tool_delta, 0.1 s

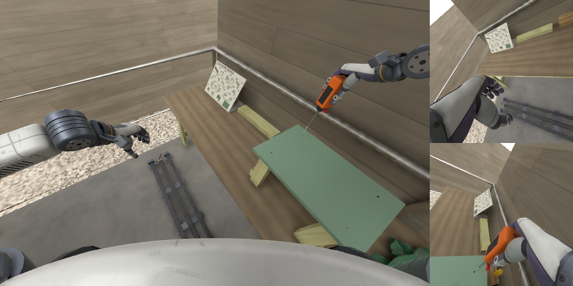R 412 298 462, -16 97 17, -8 -18 98, 37, tips 10 11 127, 20 63 127, -3 64 134, -10 41 57, -22 41 52. L -274 428 314, 0 100 0, -27 0 -96, 54, tips 15 -13 125, 21 -81 126, 4 -82 125, -13 -81 122, -27 -84 109. Base. Head 0 52. Camera 844, 0 79 62, 100 0 0

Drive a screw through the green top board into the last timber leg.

R498498510500500500485t502527499i500484496m504485495r499500500l500500500 L500500500500500500499t501500500i501501500r500500500l500500500 B500500500 E499500
